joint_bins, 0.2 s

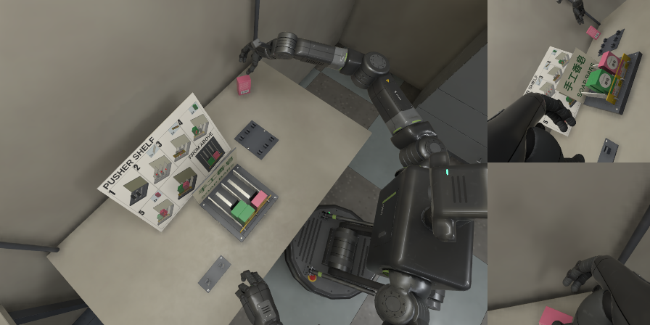R joints 102 52 -85 64 64 -61 78, 711 -438 159, 37 30 -88, 63 -77 0, 50, tips 15 14 124, 24 79 125, 6 79 125, -10 40 66, -22 39 60. L joints 49 105 -32 126 120 -36 -39, 417 318 191, 43 -5 -90, -54 79 -30, 39, tips 15 -19 124, 24 -74 125, 6 -74 125, -10 -40 66, -21 -39 60. Torso joints 204. Base. Camera 453 272 995, 13 -35 -93, -94 -35 0

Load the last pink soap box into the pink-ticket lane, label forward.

126 128 128 129 127 129 130 133 128 128 128 128 128 128 128 128 128 128 128 128 128 128 128 128 128 128 128 128 128 128 105 128 128 128 128 128 128 128 128 128 128 128 128 128 128 128 128 128 128 128
